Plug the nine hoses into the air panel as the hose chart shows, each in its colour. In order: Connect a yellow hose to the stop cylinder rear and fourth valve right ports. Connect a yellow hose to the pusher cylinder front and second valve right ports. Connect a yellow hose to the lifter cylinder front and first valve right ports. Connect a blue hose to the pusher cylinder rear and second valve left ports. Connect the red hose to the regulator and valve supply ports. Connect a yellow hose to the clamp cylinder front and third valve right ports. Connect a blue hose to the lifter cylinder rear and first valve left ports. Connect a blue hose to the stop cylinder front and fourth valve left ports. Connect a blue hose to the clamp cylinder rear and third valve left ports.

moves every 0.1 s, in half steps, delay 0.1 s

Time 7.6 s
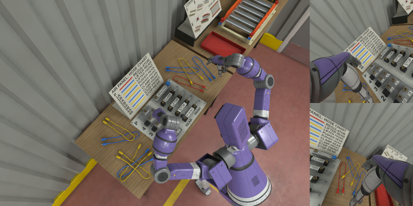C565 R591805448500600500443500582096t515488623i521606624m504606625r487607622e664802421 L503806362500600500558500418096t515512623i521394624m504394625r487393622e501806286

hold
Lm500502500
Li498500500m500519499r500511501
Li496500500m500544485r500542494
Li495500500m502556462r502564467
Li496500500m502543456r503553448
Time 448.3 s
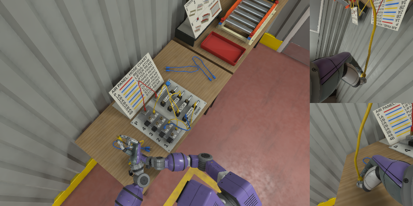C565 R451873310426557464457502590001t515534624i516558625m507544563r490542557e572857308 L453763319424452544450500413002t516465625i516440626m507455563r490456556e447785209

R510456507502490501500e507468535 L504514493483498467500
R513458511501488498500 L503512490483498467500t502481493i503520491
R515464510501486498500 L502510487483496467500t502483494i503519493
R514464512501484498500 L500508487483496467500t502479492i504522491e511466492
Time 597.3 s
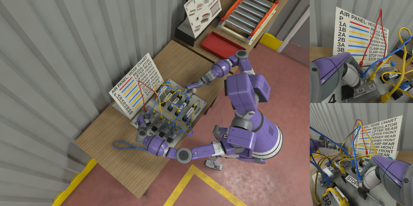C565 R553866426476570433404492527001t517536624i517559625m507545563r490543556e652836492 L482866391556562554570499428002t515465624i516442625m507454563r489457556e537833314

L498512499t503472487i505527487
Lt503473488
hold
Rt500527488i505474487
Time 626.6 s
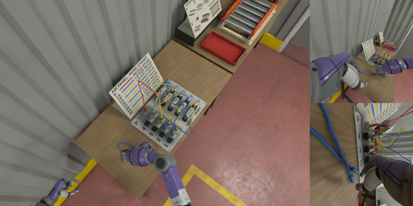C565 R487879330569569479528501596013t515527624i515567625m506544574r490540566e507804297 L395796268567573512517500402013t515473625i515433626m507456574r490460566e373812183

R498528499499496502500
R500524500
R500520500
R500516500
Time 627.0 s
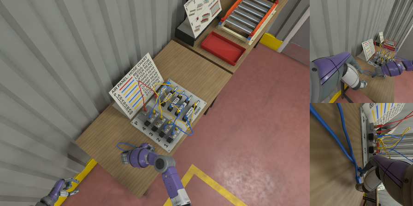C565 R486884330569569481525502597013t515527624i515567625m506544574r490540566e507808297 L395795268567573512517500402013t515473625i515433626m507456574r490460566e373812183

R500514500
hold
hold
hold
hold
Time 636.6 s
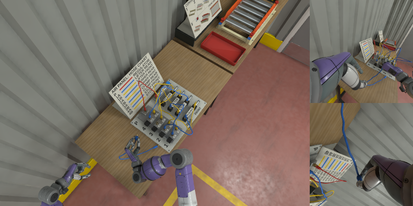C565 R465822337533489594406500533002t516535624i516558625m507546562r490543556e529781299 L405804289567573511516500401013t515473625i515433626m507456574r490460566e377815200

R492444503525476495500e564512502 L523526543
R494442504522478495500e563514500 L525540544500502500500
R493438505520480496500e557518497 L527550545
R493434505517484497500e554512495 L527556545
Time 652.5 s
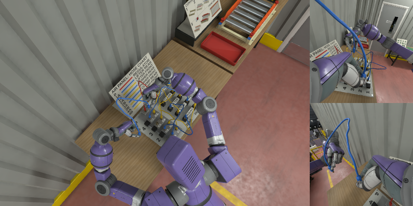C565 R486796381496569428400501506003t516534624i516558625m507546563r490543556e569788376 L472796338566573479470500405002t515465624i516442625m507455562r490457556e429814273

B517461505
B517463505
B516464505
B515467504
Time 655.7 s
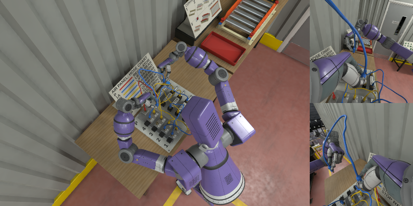C565 R508796424499569428400501502003t515534624i517558625m507546563r490543556e591788422 L496796381566573482474500403002t515465624i516442625m507455562r490457556e456814314

Rt503516495
hold
hold
hold
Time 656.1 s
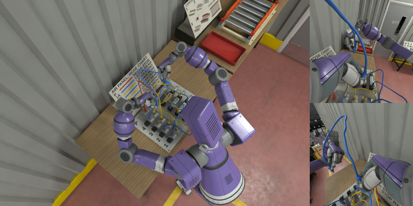C565 R508796424499569428400501502003t516534624i517558625m507546563r490543556e591788422 L496796381566573482474500403002t515465624i516442625m507455562r490457556e456814314

hold
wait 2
R500512500 L500512500500496500500
R500530500 L498528499500490500500
R500554500 L499552497501482498500
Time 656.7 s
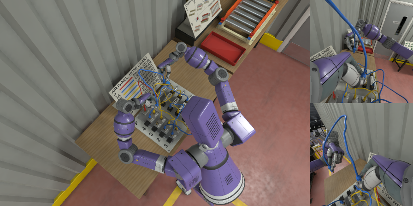C565 R508797424499569428400501502003t516534624i517558625m507546563r490543556e591789423 L496797381567573483476500403002t515465624i516442625m507455562r490457556e456815313

R500574500 L497572496501474498500
R498590499501500498500 L497588496501468498500
R500596500e515542505 L498594495501466498500
R500602500503500499500e516540503 L498602495501464498500
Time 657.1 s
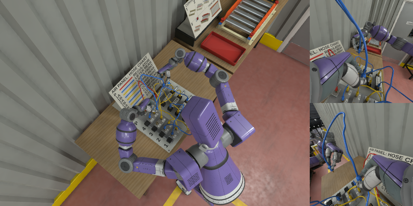C565 R508813424500570428400501502003t516534624i517558625m507546563r490543556e594797424 L496813381569572497495501400002t515465624i516442625m507455562r490457556e455824302

R500600500 L498600495503464499500
R500600500 L498598495503466499500
R498602499t501516495i501484494 L498600495501466498500
R498594499 L499594497500470500500
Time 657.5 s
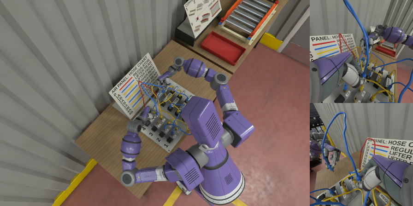C565 R508835424500570429400501502003t516534624i517558625m507546563r490543556e596806424 L495834380568571516521502402002t516465624i516442625m507455562r490457556e458833283

R498586499503500499500e496534496 L499586497500476500500
R500576500 L499574497500484500500
R502564501 L499564497500490500500
R503558499 L500556500
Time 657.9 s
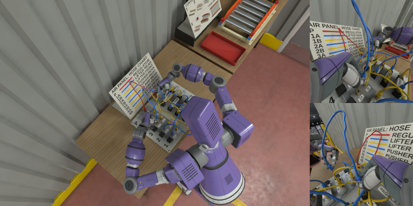C565 R507852424500571429400502502003t516534624i516558625m507546563r490543556e595814423 L495851380565571527536502407002t516465624i516442625m507455562r490457556e462838273

R500548500 L500548500
R500534500 L500534500
R500522500 L500522500
R500510500 L500510500
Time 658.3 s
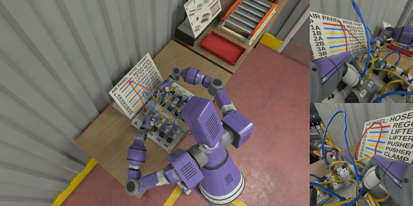C565 R508861424500571430400502502003t516534624i516558625m507546563r490543556e594820422 L495860380565571527537502407002t516465624i516442625m507455562r490457556e464841271

hold
hold
hold
hold
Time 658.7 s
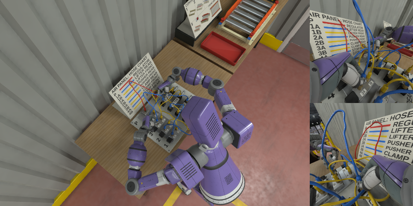C565 R508862424500571430400502502003t516534624i516558625m507546563r490543556e594820422 L495861380565571527537502407002t516465624i516442625m507455562r490457556e465841271

hold
hold
hold
hold
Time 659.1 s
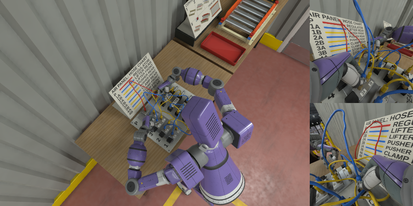C565 R508862424500571430400502502003t516534624i516558625m507546563r490543556e594820422 L495861380565571527537502407002t516465624i516442625m507455562r490457556e465841271

R502504501496500503500 L500504500
R502508501495500506500 L500506500
R502514501494500508500t501518494i503482493 L502512501
R502516501495500511500t501516494i503484494 L502514501503500499500
R503516499496500509500t501520493i503481492 L500514500
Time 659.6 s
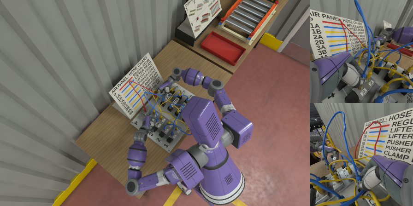C565 R508863424498569428400498502003t516534624i516558625m507546563r490543556e594822421 L495862380565571527537502407002t516465624i516442625m507455562r490457556e465842270

R501514498497500505500t502523491i504477490 L500512500
R500510500t502522492i504479491 L500510500
R500510500t501516494i503484494 L500508500
R500506500 L500506500
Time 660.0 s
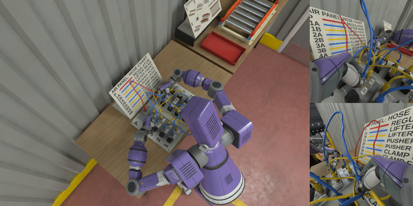C565 R508866424495567426400494502002t516534624i518558625m507546563r490543556e594825420 L495865380565570528537503407002t516465624i516442625m507455562r490457556e466843270

R500506500t501518494i500482493
Rt502522492i503479491 L500504500
R500504500t502525490i504476489
Rt502528488i504472487
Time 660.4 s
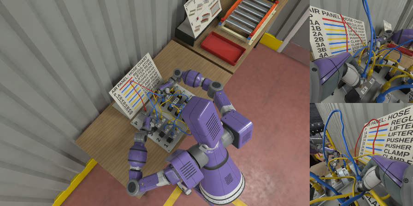C565 R508866424495567426400494502002t516534624i517558625m507546563r490543556e594826420 L495865380565570528537503407002t516465624i516442625m507455562r490457556e466843270

Rt502531486i500470484
Rt504534484i504467482
hold
hold
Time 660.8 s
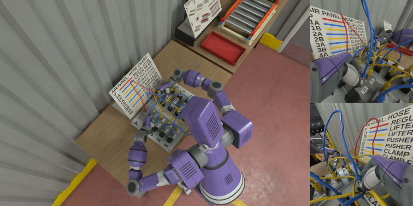C565 R508866424495567426400494502002t516535624i516558625m507546563r490543556e594826420 L495865380565570528537503407002t516465624i516442625m507455562r490457556e466843270

Rt504534483
hold
hold
hold
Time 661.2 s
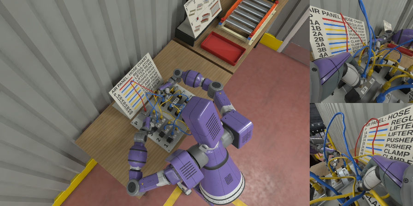C565 R508866424494567426400494502001t516535624i516558625m507546563r490543556e594826420 L495865380565570528537503407002t516465624i516442625m507455562r490457556e466843270

hold
R500508500 L500506500t501473488i506528486
R500510500t503532485i506468483 L500508500t501472488i506529486
R500514500 L500512500
R502514501t502531486i506469485 L500514500
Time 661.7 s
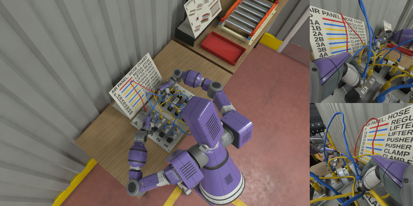C565 R508867424494567426400494502001t517535624i516558625m507546563r490543556e594826420 L495866380565570528537503407002t516465624i516442625m507455562r490457556e466843270

R502514501 Li506529485
hold
hold
Rt502530487
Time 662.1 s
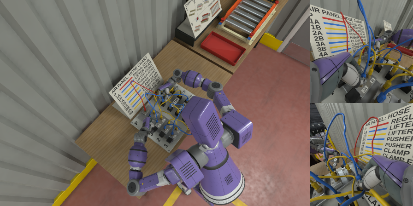C565 R508868424494567426400493502001t517535624i516558626m507546563r490543556e593826420 L495867380565570528537503407002t516465624i516442625m507455562r490457556e466843269

Ri506469485
Lt500473489i505528487
R501506498t501526489i505473488m500499501r500500501 L502504501t500486496i503514495
R501502498t499513495i502487494m500498504r500498505 L502500501t500501500i499500500
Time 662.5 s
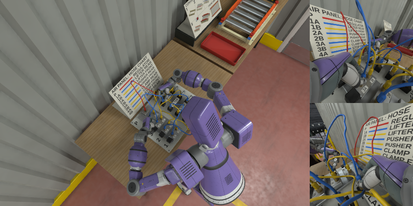C565 R508868424494567426400493502001t517535624i516558626m507546563r490543556e593826420 L495867380565570528537503407002t516465624i516442625m507455562r490457556e466844269

R502500501t498498499i500502499m500499506r500499505 L500498500i499499500
R502500501t498494500i499506500m500499509r500497507 L500498500t500501500i499498500
R502498501t498493500i499507500r500499508 L500496500t500501499i500498499
R500496500i499506500m499500506r500499508e501492503 Lt500503499i500497499
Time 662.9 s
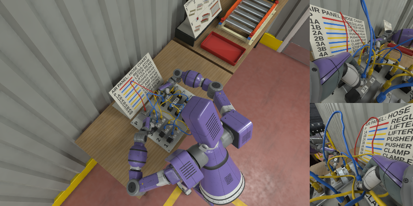C565 R508868424495567426400494502004t516533624i516561625m507544569r490541561e594826420 L495866380565570528537503407006t516468625i516440626m507455562r490457556e466843269

R498488499498500499500t499494501i500504500m499500504r500501507e500486504 L499490502498500499500t500504500i500496500m500500502r500502504
R499478497498500495500i500503500m499500503 L502480501t499503500i499497500m500502507r500501505
R500472496499500493500m500500502 L502474501498500499500m500501505r500501505
R500470496500500491500t500498500r500501500 L502474501496500498500m499501507r500501505
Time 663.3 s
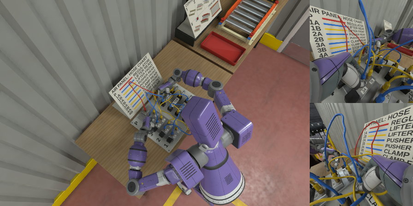C565 R508865424496567426400496502012t515528625i515566625m506543575r490540569e594824421 L495864380566570527537502407011t516471624i515436625m507455564r490458559e466843270

R502478496 L500480500r500501505
R500490500499500497500t501506499i500497500m500500498r500500497 Lm499499504r500501504
Rt501513497i501491498m500499497r500500497 Lm500500502
Rt502520494i502484495r500500497 Lm500500502
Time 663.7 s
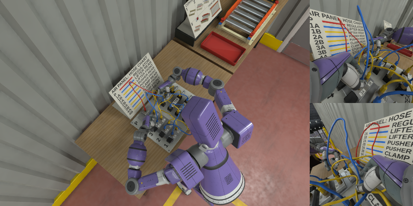C565 R508860424498567426400500502013t514527625i515567625m506544576r490541569e595821422 L496860380566570526537500407011t515471624i515435625m506456571r490459565e464842271

R501500498t500498500i500501500m500501500r500499499 Lm500500502
Ri499506502m500501501 Lm500500502
Rt499488503i498509503
Rt500500501i500500501 Lt500496500i501504500
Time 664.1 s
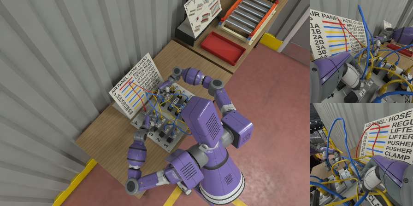C565 R508860423499567426400500502004t515534623i516562624m506544574r490540566e595821422 L495860380566570526537500407011t515471624i515435625m506456573r490459565e464842271

Ri500496500
Rt500507500i500494500
Rt500505500i500495500 Lt500497500i500504500
Rt500504500i501495500 Lt500497500
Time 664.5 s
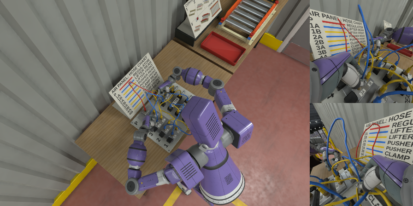C565 R508860423499567426400500502004t515533624i515561626m506544574r490540566e595821422 L495860380566570526537500407005t515468624i516438625m506456574r490459565e464842271

Rt500504500i501494500 Li500504500
Rt500504500i501494500 Lt499497500i500504500
Rt500504500i501494499 Lt499497500i500504500
Rt500505500i501493499 Lt500497500i501504500
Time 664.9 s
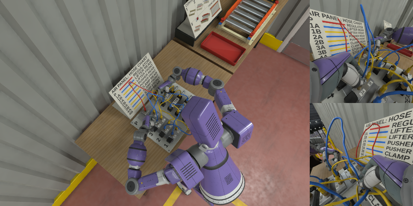C565 R508860423498567426400500502000t515537625i516556626m506544574r490540566e594821422 L495860380566570526537500407001t515465624i516442625m506456574r490459565e464842271

Rt500506500i501495499 Lt500496500i500505500
Rt500507499i500497499 Lt500496500
Rt500508498i501492498 Lt500495500i501506499
Rt501518493i503480493m500500497r500500498 Lt500493499i500502499
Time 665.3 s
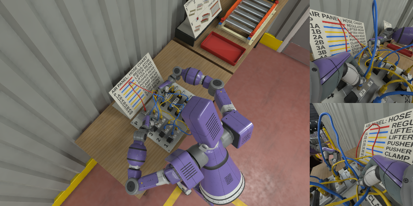C565 R508860424498567426400500502000t516539626i516556627m506544574r490540566e594821422 L495860380566570526537500407000t515464625i516445626m506456574r490459565e464842271

Rt503527487i506470486r500500497 Lt500492499
Rt503533484i506467483m500500497 Lt500491497i501508497
Rm500500497r500500497 Lt502482493i504520493m500500498r500500498
Ri506468484m500500497r500500497 Lt503473487i506531486m500500497r500500497
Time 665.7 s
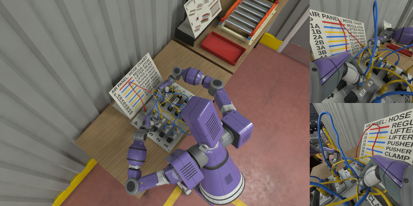C565 R508860423498567426400500502000t515539625i516554626m506544571r490540564e594821422 L495860380566570526537500407000t515461625i516443626m506456574r490459565e464841271

Rt503532485m500500497 Lt502470486i504533484m500500497
Ri506468484m500500497r500500497 Lt499468485i498530484m500500497r500500497
Rm500500497 Li504531484m500500497r500500497
R500504500m500500497r500500497 Lm500500497
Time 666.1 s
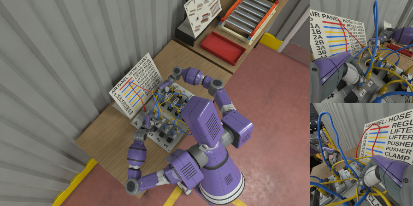C565 R508860423498567426400500502000t515539625i516555626m506544568r490540561e594821422 L495860380566570527537500407000t515462625i517446626m506456571r490459562e464842271

R500506500m500500497r500501497 L500504500m500500497r500499497
R500508500m500500497 L500508500m500500497
R500512500m500501498 L500514500m500500497r500499497
R499518502r500501499 L498518499m500500497
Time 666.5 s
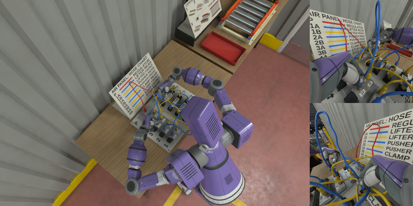C565 R508860423498567426400500502000t515539625i516554626m506544564r490541557e594821422 L495860380566570527537501407000t515462625i516446626m506456567r490458559e465842271

R501522503 L496522498m500500497r500499498
R500526504r499501499 L496526500m500499498
R500530504r499501499 L496528500r500499499
R500532504 L496532500m500499499
